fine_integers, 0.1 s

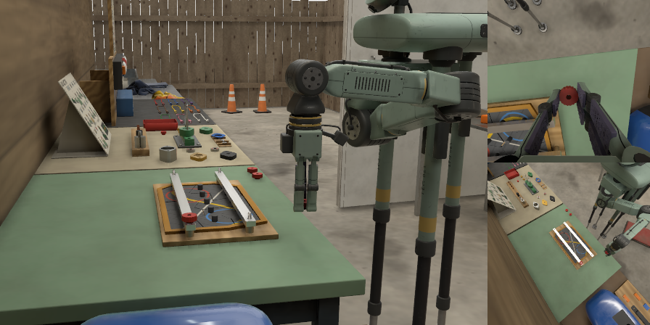R 531 391 97, 0 1 -100, 11 99 1, 28. Base. Camera 864 1446 428, -19 -96 -22, -98 19 0
53103,39060,9743,-1806,-31364,-89,2839,0,0,0

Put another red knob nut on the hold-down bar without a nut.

54187,38320,9728,3876,-31169,14,2078,6,-1,0
